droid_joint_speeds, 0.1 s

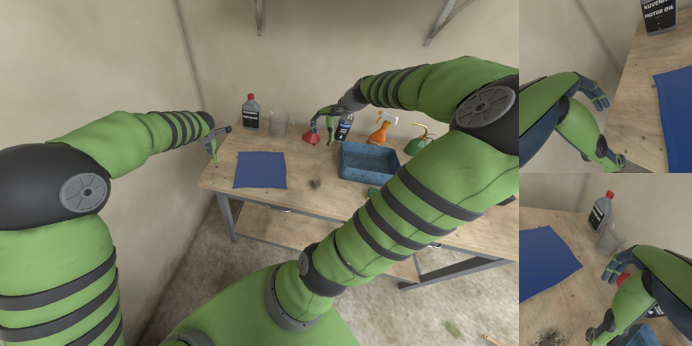R joints 34 -8 -5 109 9 38 -45, 441 -570 229, -2 1 -100, 99 -10 -2, 82, tips 15 -9 143, 23 88 144, 6 88 144. L joints -51 44 -16 86 -39 38 58, 632 -142 152, -1 0 -100, -100 10 2, 81, tips 15 9 144, 23 -88 144, 6 -88 144. Torso joints 458. Camera 41 -41 670, 58 -33 -74, -49 -87 0

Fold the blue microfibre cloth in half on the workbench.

[0.11, -0.06, 0.36, 0.45, -0.50, -0.47, 0.94, 0.44, 0.000, 0.021, -0.001, 0.000, -0.041, 0.000, 0.000, -0.041, 0.000, 0.00, 0.01, 0.11, 0.11, -0.01, -0.05, -0.17, 0.43, 0.002, -0.048, 0.014, 0.000, 0.041, 0.000, 0.000, 0.041, 0.000, 0.000]
